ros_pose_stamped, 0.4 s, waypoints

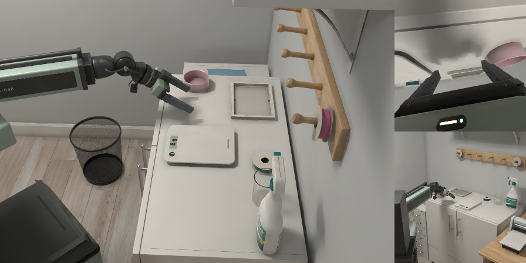R 678 -361 48, 63 -47 -62, 58 81 -2, 110. Camera -102 -1270 992, 49 55 -68, 74 -67 0
pose: {position: {x: 0.6775, y: -0.3615, z: 0.0479}, orientation: {x: 0.273, y: 0.857, z: -0.141, w: 0.413}}
gripper: {position: 0.1100}

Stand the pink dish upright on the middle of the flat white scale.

pose: {position: {x: 0.7015, y: -0.2797, z: 0.0284}, orientation: {x: 0.065, y: 0.917, z: -0.033, w: 0.392}}
